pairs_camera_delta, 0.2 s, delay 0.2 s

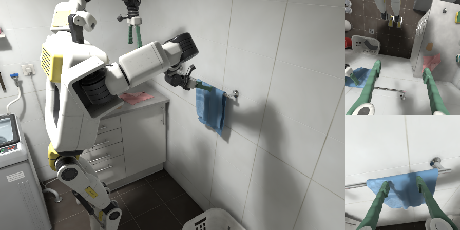R 196 -176 1540, 78 10 62, 54 41 -74, 81. L -231 -438 1556, -1 88 48, -54 -41 73, 124. Camera 1776, 1 -88 -48

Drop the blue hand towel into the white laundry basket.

R: position x=+20 y=+1 z=+17 rotation rx=+0.3 ry=-0.4 rz=-0.3 | L: position x=-1 y=-1 z=+0 rotation rx=+0.0 ry=+0.0 rz=-0.1
